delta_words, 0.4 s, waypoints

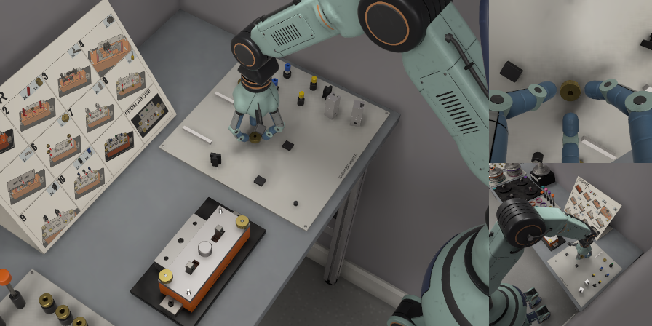R 25 1116 887, 0 100 0, -90 0 43, 35, tips 0 -25 146, 22 13 147, -22 13 146. Base. Camera 1153, 0 81 58, 100 0 0

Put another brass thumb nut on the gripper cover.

R down 16 ccw 1 close 1t500500500i500500500m500500500 B500500500
